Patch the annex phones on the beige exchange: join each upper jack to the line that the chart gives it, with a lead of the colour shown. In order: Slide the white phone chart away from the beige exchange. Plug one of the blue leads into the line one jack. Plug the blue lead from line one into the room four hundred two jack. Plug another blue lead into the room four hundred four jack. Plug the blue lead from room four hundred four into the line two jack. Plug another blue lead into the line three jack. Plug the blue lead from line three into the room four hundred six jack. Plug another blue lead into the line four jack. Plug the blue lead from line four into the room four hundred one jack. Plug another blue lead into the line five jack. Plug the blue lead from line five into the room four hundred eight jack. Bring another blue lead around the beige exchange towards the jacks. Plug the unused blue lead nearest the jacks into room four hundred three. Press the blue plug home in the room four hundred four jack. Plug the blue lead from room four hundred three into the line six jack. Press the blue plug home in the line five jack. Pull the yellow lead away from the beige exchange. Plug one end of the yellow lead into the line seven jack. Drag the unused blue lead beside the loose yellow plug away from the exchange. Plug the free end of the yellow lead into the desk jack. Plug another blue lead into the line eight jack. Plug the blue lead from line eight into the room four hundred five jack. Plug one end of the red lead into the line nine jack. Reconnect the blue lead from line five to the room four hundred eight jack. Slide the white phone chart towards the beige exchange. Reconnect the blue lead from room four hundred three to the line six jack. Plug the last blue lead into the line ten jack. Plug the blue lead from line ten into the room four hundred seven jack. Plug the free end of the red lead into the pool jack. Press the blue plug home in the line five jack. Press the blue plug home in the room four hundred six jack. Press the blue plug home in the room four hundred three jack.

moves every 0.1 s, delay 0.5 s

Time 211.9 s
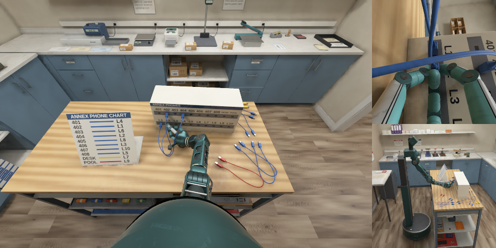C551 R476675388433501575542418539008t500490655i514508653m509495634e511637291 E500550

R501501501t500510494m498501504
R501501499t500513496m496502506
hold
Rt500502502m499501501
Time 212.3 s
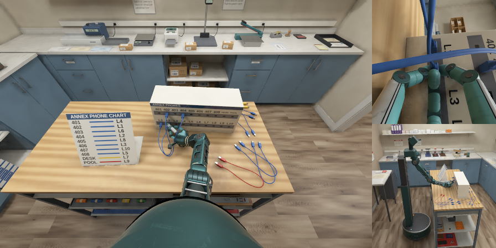C551 R476675389433501575542418538009t500489653i513507653m510494633e511636292 E500550

Rt500503501m498501500
Rt500505500m497502500
Rt500508498m498501500
Rt500498499i506503500m500500501
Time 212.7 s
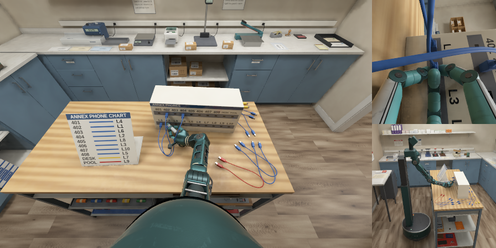C551 R476675388433501575542418538009t500489651i513507653m511494633e511637291 E500550

Rt500492499i509505499m501499500
Rt500489498
Rt500489499i509505500m502499500
Rt500498500i503502500
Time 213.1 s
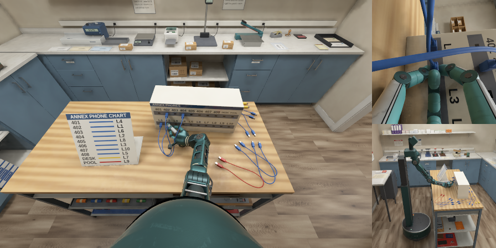C551 R476675388434501575542418539007t500489655i513508653m508495634e511637291 E500550

Rt500503501i500500501
Rt500505502i498499501
Rt500503501m499501501
Rt500502500m498501501
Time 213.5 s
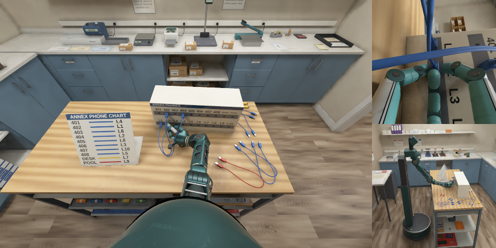C551 R476675388434501575542418538020t500481653i521512652m509495634e511637290 E500550

Rm496502501
Rm496502501
Rm496502501
Rm498501501
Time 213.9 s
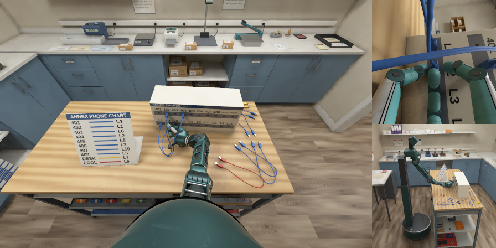C551 R476675388434501575542418538021t500482655i522513653m511494634e511637290 E500550

R500500499m501500501
R499500496t500502499m502499499
R498500492i500500499m504498499
R497500489m506497497
R497499490m502499499
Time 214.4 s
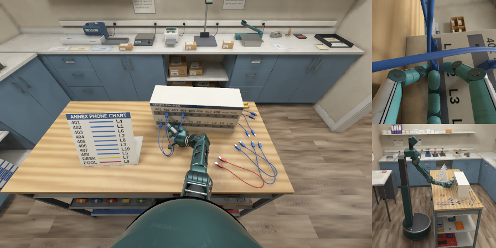C551 R476675388434501575542418538017t500483654i522513654m507496634e511637290 E500550

R499500493
R500500495t500501499
Rm499501501
hold
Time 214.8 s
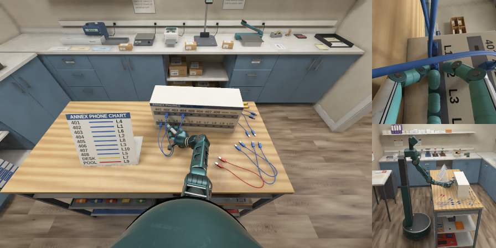C551 R476675386434501575542418539017t500485653i522512653m509495634e511638288 E500550

hold
R499500501
R498500501
hold
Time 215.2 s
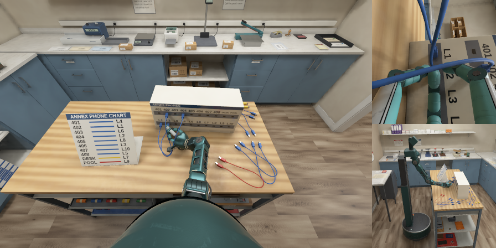C551 R475675383434501575542418539018t500486653i522513653m510494633e510641284 E500550

hold
hold
Rt500506500i489494499
Ri488493498
Ri487493497
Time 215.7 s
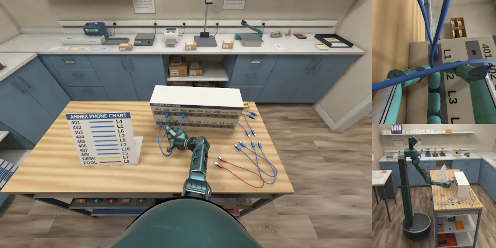C551 R475675383434501575542418539017t500486652i522513653m510494634e510641284 E500550

Rt500503499i487492495
Rt500504499i486492494
Rt500506498
Rt500508497
Rt500509496
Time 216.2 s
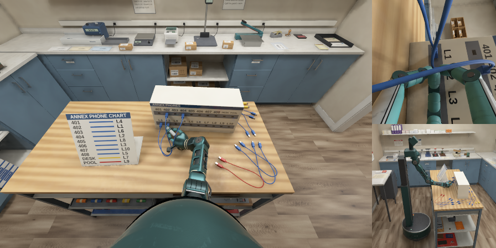C551 R475675383434501575542418539008t500490653i513508652m510494634e510641284 E500550

Rt500510495
Rt500511494
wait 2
R501500502
R502500502
R502500504
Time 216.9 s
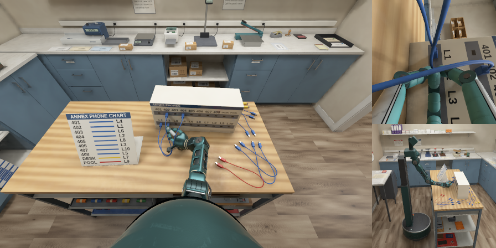C551 R475675383434501575542418539005t500491653i510506652m510494634e510641284 E500550

R502500505
R502499506
R502499508
R501500508
R501500508
hold
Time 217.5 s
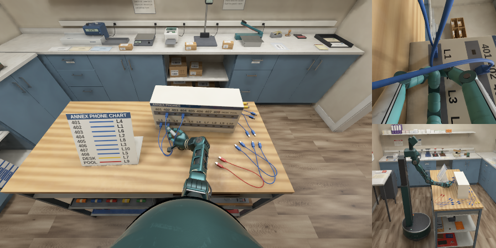C551 R475675383433501574542418539005t500491653i511506652m510494634e510641285 E500550

Rt500501499
hold
Rt500502498
Rt500504497
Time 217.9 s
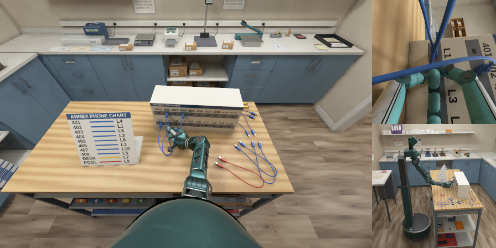C551 R476675384433501574542418539005t500491653i511506652m510494634e510640287 E500550

R500501504t500506497
R500501502t500508497
R500501499
R500501497
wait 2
Rt500502499
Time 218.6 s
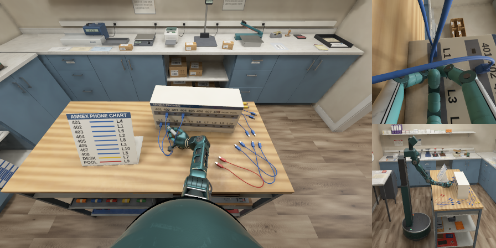C551 R476675385433501574542418538006t500490652i510506652m510494634e511640287 E500550

Rt500503499
Rt500504498
R500500500t500506497
R500500501t500508496
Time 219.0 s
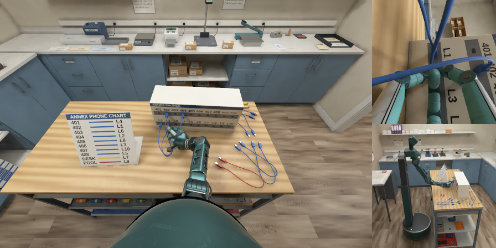C551 R476675383434501575542418538005t500491653i510506652m510494634e510641284 E500550

Rt500509495
R500500501
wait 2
Rt500488499i509505499
Rt500489497
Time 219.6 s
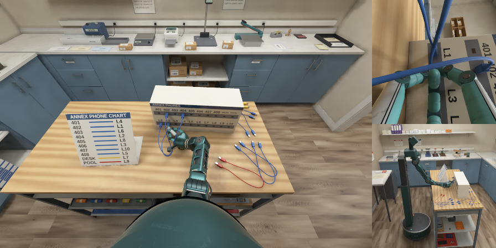C551 R476675383434501575542418539005t500490653i509505652m510494634e510641285 E500550

Rt500489497i509505499
Rt500497501i511506501
Rt500502502
R500500500t500505502i504503501
Rt500504501i501501501
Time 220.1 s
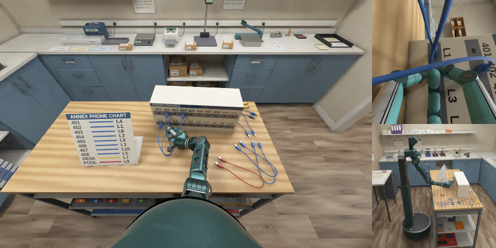C551 R476675384434501575542418538010t500486652i512507651m510494634e510641285 E500550

hold
hold
hold
R503500498
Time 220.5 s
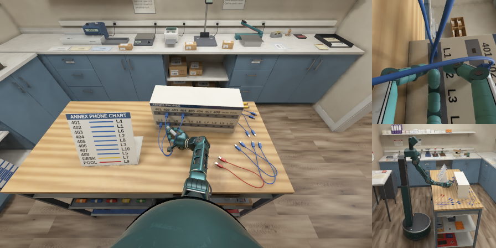C551 R476675384434501575542418538022t500481652i524514652m510494634e510641285 E500550

R508499497
R516499494
R524498493
R531498492
R536497493
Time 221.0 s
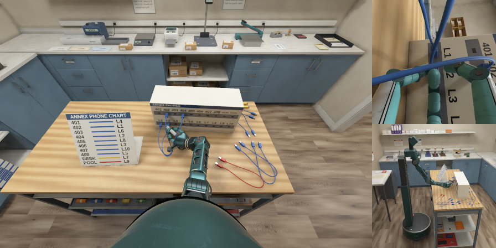C551 R476675384434501575542418538020t500484653i524514652m510494634e510641285 E500550

R539498493
R540499493
R541498492
R540496492
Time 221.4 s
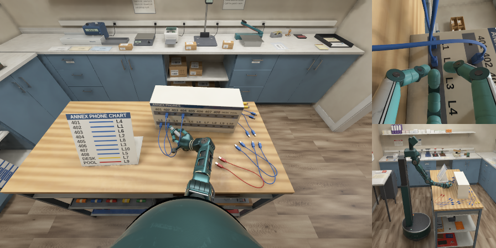C551 R483674381434501575542418539020t500484653i524514652m510494634e513641283 E500550

R534495492
R525495492
R514496495
hold
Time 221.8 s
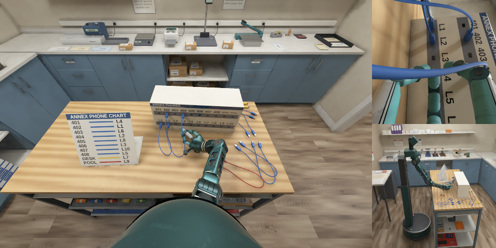C551 R499674378434501575542418538020t500484653i524514652m510494634e519640283 E500550

hold
hold
hold
hold
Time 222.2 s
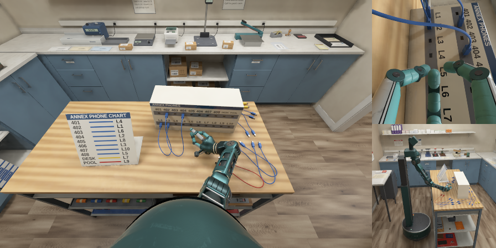C551 R512672375434501575542418538020t500484653i524514652m510494634e526638284 E500550

R505492497
R511485494500500499500
R522482493501501497500
R531484494502502494500
R539489496503503490500
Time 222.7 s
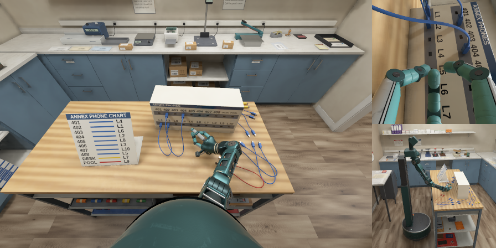C551 R513671375434501575542418538020t500484653i524514652m510494634e527638284 E500550

R544495498504504487500
R545498498504504484500
R544498497503504483500
R541499497502503483500
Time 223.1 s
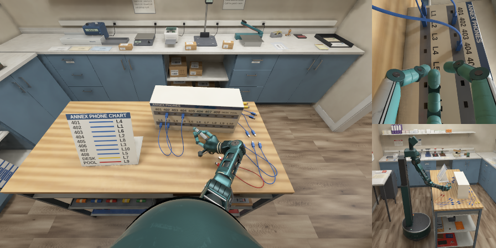C551 R517667373434502575541417538020t500484653i524514652m510494634e528638282 E500550

R538500498501502483500
R536500499500502482500
R535499499500502482500
R534498499500502482500
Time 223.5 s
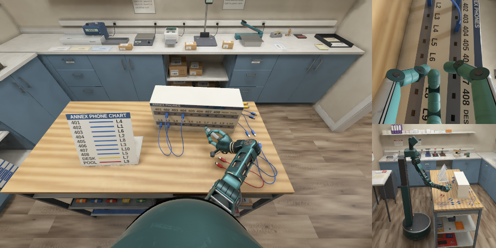C551 R535664372439509579527409532020t500484653i524514652m510494634e534636281 E500550

R534498499499502482500
R532499499498502482500
R532499500498502482500
R532500499498503483500
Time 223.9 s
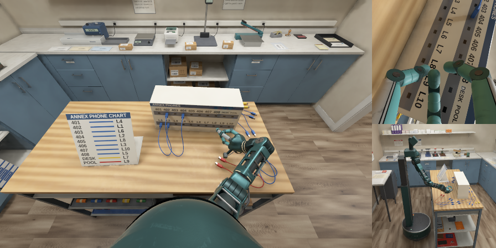C551 R551664371445522581505404529020t500484653i524514652m510494634e539633281 E500550

R533502498497503483500
R534503497497503483500
R535505496496503483500
R537507494496504483500
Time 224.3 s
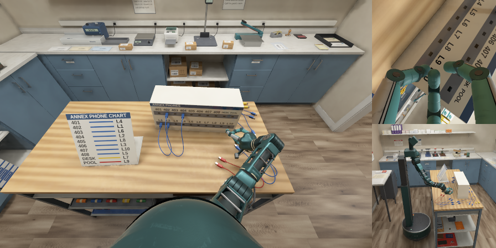C551 R566664371454535582481406530020t500484653i524514652m510494634e542631282 E500550

R538509492495504483500
R538514489495504483500
R537519486494504484500
R536524483494504486500
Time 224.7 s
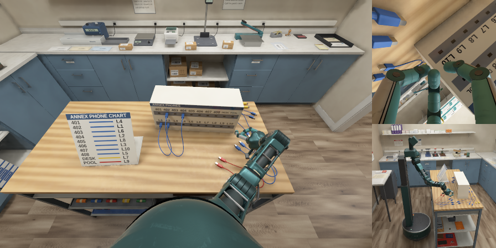C551 R580665371467548582460415534020t500484653i524514652m510494634e545629283 E500550

R533525483494503487500
R524520487495502490500
R515513492497502494500
R507506496
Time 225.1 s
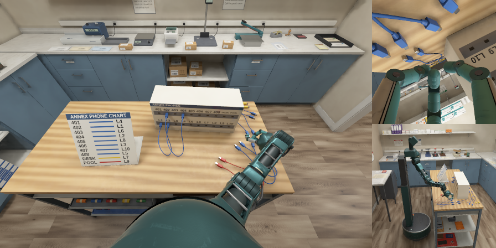C551 R596669368484558580442429541020t500484653i524514652m510494634e547627284 E500550

R502502498499501499500
hold
hold
hold
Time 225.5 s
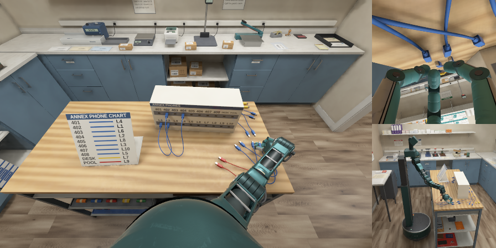C551 R610679361498566575432444548020t500484653i524514652m510494634e549625283 E500550

hold
Rt500508500i501501500
hold
hold
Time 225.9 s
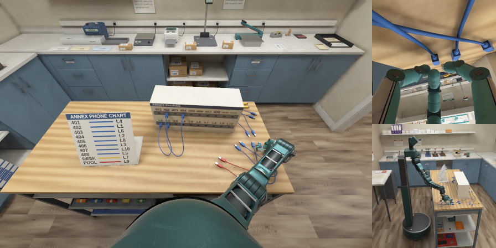C551 R612680360501567574432446549020t500484653i524514652m510494634e550625283 E500550

hold
hold
hold
hold
hold
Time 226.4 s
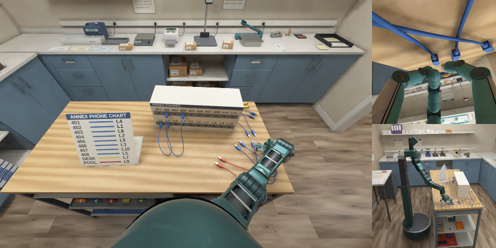C551 R612680360501567574432446550016t500491653i525514652m510494634e550625283 E500550

hold
R500501502
R501503505
R502505505500499500500
R501506504
R500507502
R499508501
R500506500
R500504500
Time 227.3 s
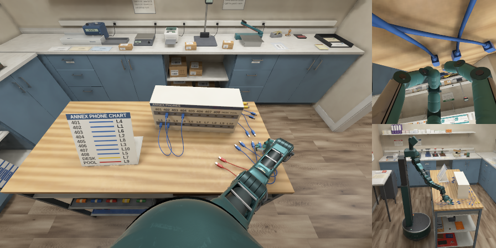C551 R612681361501567574432446549016t500491653i525514652m510494634e550624284 E500550

R499502500
R498502501
hold
hold
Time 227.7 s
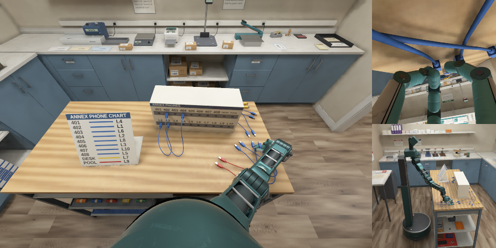C551 R612684362500567574431446549016t500491653i525514652m510494634e552622285 E500550

R500499500
hold
Ri490494500
Ri489494500
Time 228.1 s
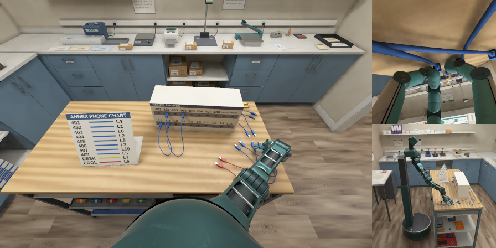C551 R612685362500567574431446549016t500491653i525514652m510494634e552622285 E500550

Ri488493499
Ri487492496
Rt500502499i486492495
Rt500504498
Rt500507496
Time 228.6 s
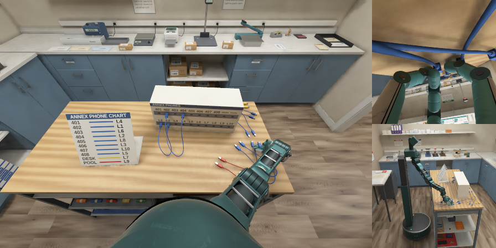C551 R612685362500567574431446549015t500491653i523513653m510494634e552622285 E500550

Rt500510495
Rt500512494
hold
hold
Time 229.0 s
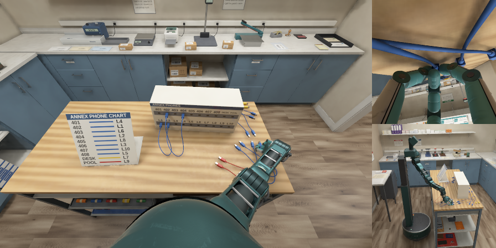C551 R612685362500567574431446549010t500489654i515509653m510494634e552622285 E500550

hold
R499491499501500500500
R499482497502501500500
R498471493503501500500
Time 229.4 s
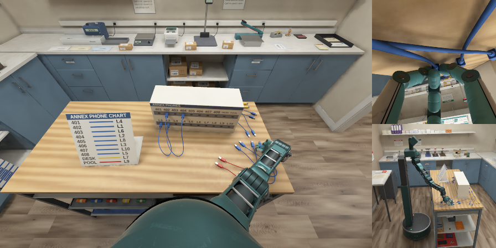C551 R612685362500567574431446549009t500490653i516509654m510494634e552622285 E500550

R497465489504502499500
R497463484506502499500
R497465481507503499500
R497465479507503499500
